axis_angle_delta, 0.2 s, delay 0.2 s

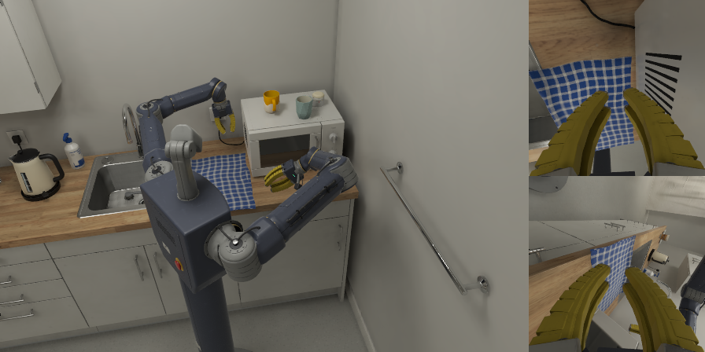R 473 192 1048, -66 51 -55, -50 25 83, 23. L 558 631 1098, 12 -6 -99, 86 -49 13, 23. Camera -364 -940 2176, 46 64 -61, 79 -61 -5

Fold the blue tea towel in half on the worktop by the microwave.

right position: 0.3 -2.0 2.7; rotation: -0.11 0.66 0.74 0.5; gripper: 2.2
left position: -1.4 0.0 3.2; rotation: -0.25 0.97 -0.06 0.5; gripper: 2.2
